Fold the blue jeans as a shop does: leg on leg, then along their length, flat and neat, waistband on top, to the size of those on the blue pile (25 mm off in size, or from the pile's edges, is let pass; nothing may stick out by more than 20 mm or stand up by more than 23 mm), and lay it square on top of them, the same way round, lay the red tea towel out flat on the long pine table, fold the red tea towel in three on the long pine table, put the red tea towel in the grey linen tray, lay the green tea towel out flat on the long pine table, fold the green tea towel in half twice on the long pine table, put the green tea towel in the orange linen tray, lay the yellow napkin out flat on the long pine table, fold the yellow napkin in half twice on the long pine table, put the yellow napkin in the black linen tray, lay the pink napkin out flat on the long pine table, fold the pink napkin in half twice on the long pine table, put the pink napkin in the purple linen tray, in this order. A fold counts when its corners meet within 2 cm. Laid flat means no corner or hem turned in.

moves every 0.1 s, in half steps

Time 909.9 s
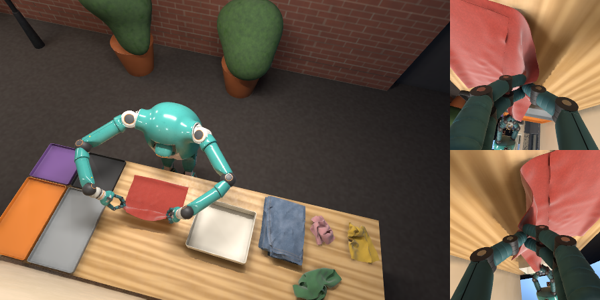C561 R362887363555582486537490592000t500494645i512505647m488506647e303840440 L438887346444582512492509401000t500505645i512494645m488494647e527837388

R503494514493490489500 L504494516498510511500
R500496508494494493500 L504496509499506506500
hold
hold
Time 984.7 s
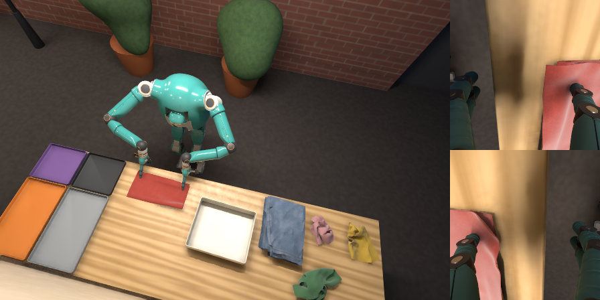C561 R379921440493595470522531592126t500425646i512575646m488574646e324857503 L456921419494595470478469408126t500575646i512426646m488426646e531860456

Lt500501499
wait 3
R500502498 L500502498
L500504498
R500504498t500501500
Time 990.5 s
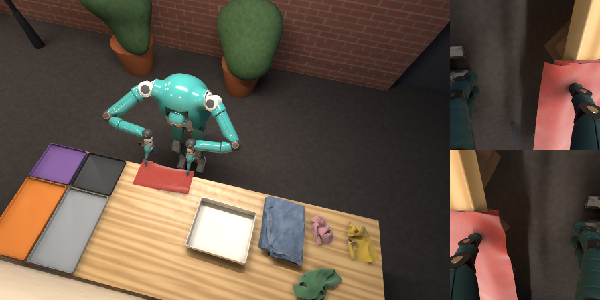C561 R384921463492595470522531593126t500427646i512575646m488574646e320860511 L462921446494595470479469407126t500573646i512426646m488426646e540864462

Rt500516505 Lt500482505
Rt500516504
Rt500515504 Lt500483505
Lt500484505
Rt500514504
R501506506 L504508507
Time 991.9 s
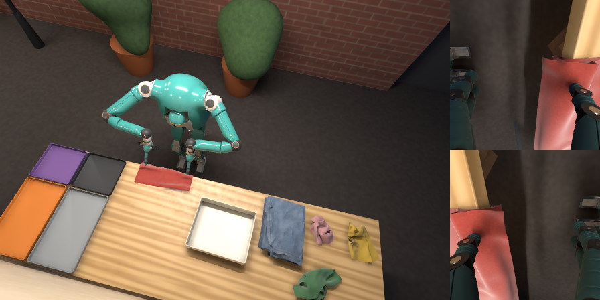C561 R384918464494596473522527594126t500426646i512575646m488574646e320858511 L462918446494596474478473406126t500573646i512426646m488426646e540862461

hold
Lt500501500
R502504501
L500504500
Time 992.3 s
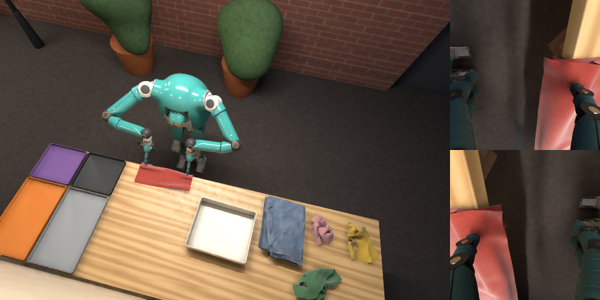C561 R385918464494596474522527594126t500425645i512575646m488574646e320858510 L462918446494596474478473406126t500575645i512426646m488426646e540862461

R500504500
hold
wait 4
R500504500498500500500t500506500i500493500m500493500 L500504500498500500500t500494500i500506500m500506500
R498506499496500501500t500512500i500487500m500487500 L500506498496500501500t500488500i500512500m500512500
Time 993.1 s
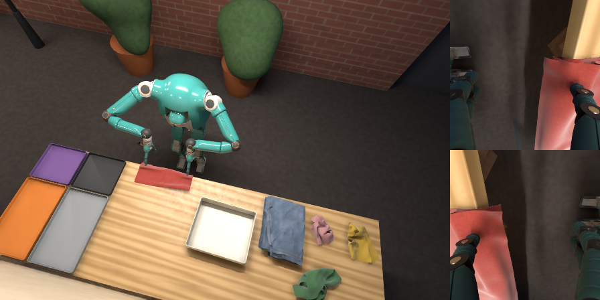C561 R384919464494596473522528594126t500426645i512573646m488573646e320858511 L462919446494596473478473406126t500574646i512428647m488427647e540863461

R497508497492500502500t500512500i500487500m500487500 L501508496492500502500t500489500i500512500m500512500
R497508495490500502500t500510500i500488500m500488500 L501510494490500502500t500490500i500511500m500511500
R496510493488500503500t500507500i500495500m500495500 L502510489486500503500t500493500i500510500m500510500
R495510489486500503500t500505500i500495500m500494500 L500510484484500504500t500494500i500505500m500505500
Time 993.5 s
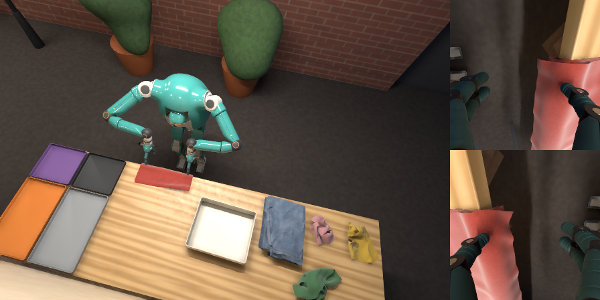C561 R383920462492594466521535591100t500440646i512558647m488557646e320860512 L462920445492594466478465409100t500560646i512443647m488442647e541864463

R494510485484500504500t500505500i500495500m500495500 L500508482484500504500t500495500i500504500m500504500
R494508483484502504500t500497500 L497506480485500506500t500502500i500503500m500503500
R493504481485502506500t500508501i500488501m500489501 L497506478484500504500t500493501i500511500m500511500
R493502479485500506500t500502499i500499500m500499500 L496506476484500504500t500498499i500501500m500501500
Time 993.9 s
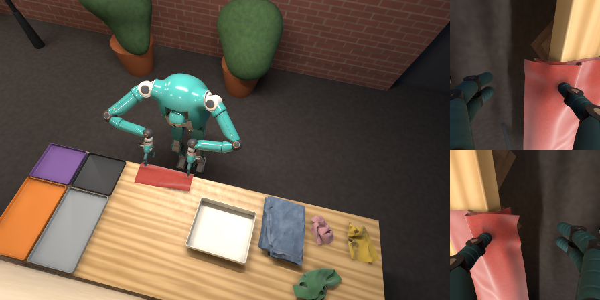C561 R382921458489589456521545587091t500443646i512552647m488552647e320862513 L461921440490589456479454413091t500557646i512448647m488448647e542866464

R492502475484500504500t500506500i500495500m500495500 L494504475484500504500t500493500i500505500m500505500
R492502473484500504500t500499499i500504499m500504499 L494504473484500504500t500501499i500496500m500496500
R492502467i500503500m500503500e503496493 L492502467
R490502459i500504500m500504500e503490487 L490500459
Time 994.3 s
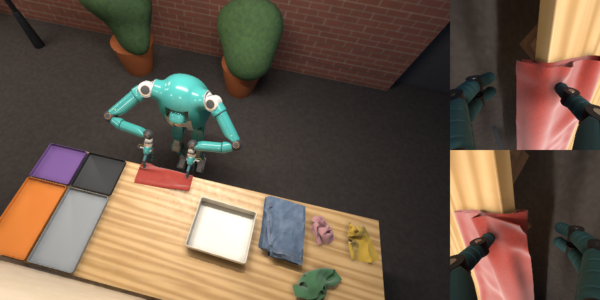C561 R380922452487584447519554582087t500447646i512551646m488551646e320863513 L460922434488584447480446418087t500553646i512449647m488449647e542867465

R489498453e505488485 L489494453
R489494455e503490485 L488492456
R492488465e501488487 L491488463
R494482475 L494486475
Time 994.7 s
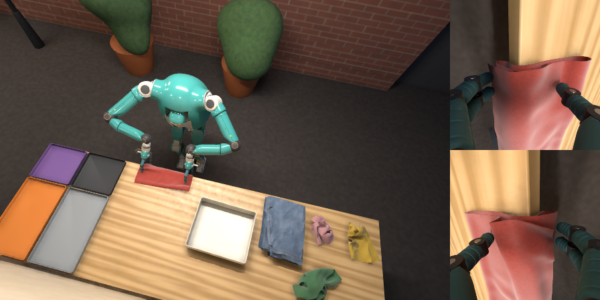C561 R378920443487584448519554582089t500446645i512553647m488552647e321861510 L458920424488584447480446418089t500554646i512448647m488447647e539865462

R496470484 L498472484
R496464493 L498460490
R498462499 L499460496e501474487
R500468502 L502470500
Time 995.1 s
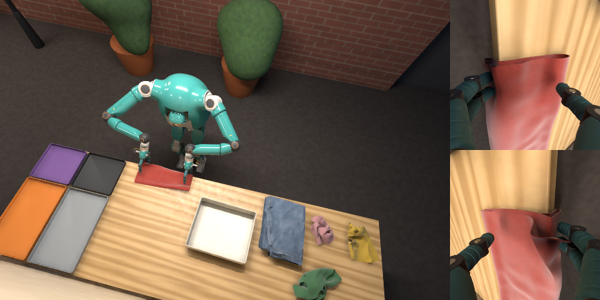C561 R378913441487584447519554582089t500446645i512553647m488553647e321857509 L457913422487584447480446418090t500554646i512448647m488447647e539861460

R502478501 L502478501
R502486500 L500486502
R500492500 L500492500
hold
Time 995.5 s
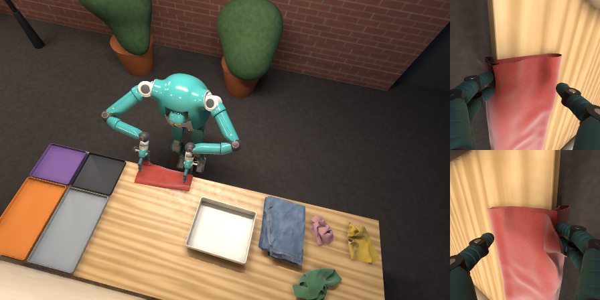C561 R378909441487584448519554582089t500446645i512553647m488553647e320855508 L458910422488584447480446418090t500554646i512448647m488447647e539859459

hold
hold
hold
hold
